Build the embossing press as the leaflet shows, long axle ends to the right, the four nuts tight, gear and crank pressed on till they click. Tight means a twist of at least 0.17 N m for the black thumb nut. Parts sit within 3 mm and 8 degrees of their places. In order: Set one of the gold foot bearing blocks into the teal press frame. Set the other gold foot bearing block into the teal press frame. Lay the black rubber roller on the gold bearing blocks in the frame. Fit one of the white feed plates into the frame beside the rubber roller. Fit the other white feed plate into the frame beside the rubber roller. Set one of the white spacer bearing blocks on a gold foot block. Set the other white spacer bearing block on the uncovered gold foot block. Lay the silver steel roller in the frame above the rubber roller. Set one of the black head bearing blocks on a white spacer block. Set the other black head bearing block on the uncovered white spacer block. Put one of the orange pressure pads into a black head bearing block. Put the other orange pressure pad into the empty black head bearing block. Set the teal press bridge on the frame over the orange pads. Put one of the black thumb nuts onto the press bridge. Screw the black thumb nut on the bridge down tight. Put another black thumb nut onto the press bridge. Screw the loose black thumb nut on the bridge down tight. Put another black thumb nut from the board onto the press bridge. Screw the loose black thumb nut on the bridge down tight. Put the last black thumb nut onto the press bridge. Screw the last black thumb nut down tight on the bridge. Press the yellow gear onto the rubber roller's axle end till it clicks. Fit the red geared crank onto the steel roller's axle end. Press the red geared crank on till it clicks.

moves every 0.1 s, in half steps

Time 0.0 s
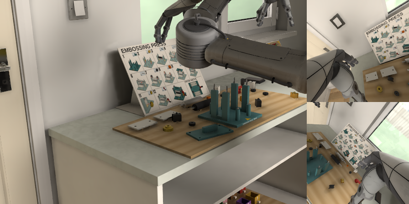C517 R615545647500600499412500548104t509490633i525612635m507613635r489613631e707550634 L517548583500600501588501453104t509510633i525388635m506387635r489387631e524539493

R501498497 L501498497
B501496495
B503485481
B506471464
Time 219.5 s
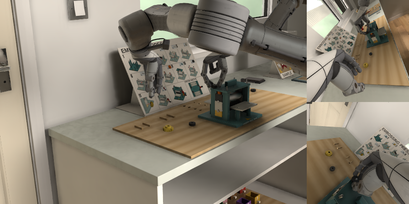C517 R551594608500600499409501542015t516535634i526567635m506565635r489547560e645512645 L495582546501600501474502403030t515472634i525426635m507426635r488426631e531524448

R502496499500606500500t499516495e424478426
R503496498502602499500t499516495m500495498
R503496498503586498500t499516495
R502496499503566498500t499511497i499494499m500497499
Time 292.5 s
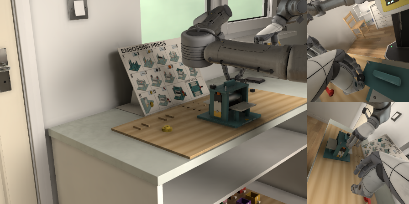C517 R612583661500600499403500475028t515529634i526573635m507573635r489543571e724531661 L572592630500600498402500478021t515468634i526431636m507432635r489454560e531550546

L500498496502394499500t500503499i500496500m500495500
L501498495502394499500
L501500495502398499500t500502500r500502504e480448442
L502498496503404498500r500501506
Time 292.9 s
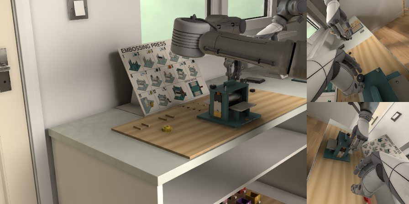C517 R612583661500600499403500475028t515529634i526573635m507573635r489543571e724530661 L572592629501600498446499416028t515471634i526427636m507427635r489455562e523540530

L502498496504404500500r500501507e494482478
L502498496503402501500r500501506
L502500496503398501500r500501505
L502502499503394501500r500501504
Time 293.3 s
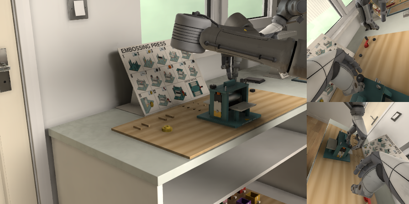C517 R612583661501600499403500475028t515529634i526573635m507573635r489543571e723531661 L572592628502600500518500402028t515471634i526427636m507427635r489456570e524537530

L502502499501392502500
L502500499501392502500
L499498498500402504500t500497500i500504500m500503500
L499496498499418505500t501495500i500506500m500505500e548486567
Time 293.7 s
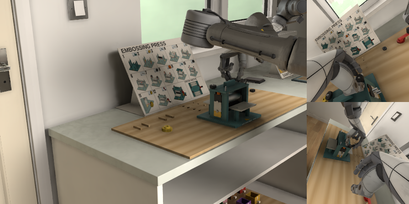C517 R612583661501600499403500475028t515529634i526573635m507573635r489543571e723530661 L573593628501600502581500441025t515470634i526429636m507429635r489456571e532536544

L501496497499442503500i500506499
L501498497499472503500t500501500i500504500m500505500
Lt500494498i499503499m500502499r500500499
Lt501484495i499507498m500506497r500500497
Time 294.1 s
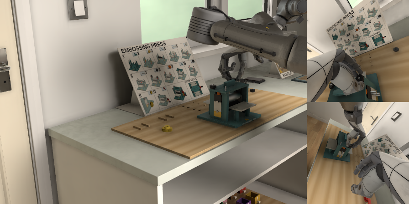C517 R612583661501600499403500475028t515529634i526573635m507573635r489543571e723530661 L573593628500600502590501457018t516468634i525434635m507433635r489456571e537535550

Lt502481494i499508497m500507496
L501498497500512500500t501484495r500500497
L501498497500536500500t501484495r500500497
L500498496500562500500t501484496r500500497
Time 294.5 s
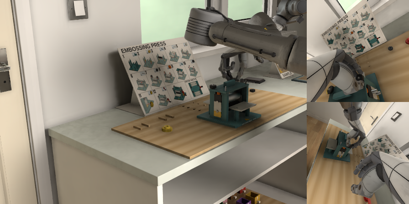C517 R612583661500600499403500475028t515529634i526573635m507573635r489543571e723530661 L573593628500600501581501441016t516466633i526435635m507433634r489456567e535536548

L501498497500586500500t501483495i498507498m499508497r500500497e453512435
L501498497500602500500t501481494i498509497m499509497r500499497
L498498497502606499500t501480493r500499497
L498498497501606497500t501479493i499510497m500510496r500499497e463514433
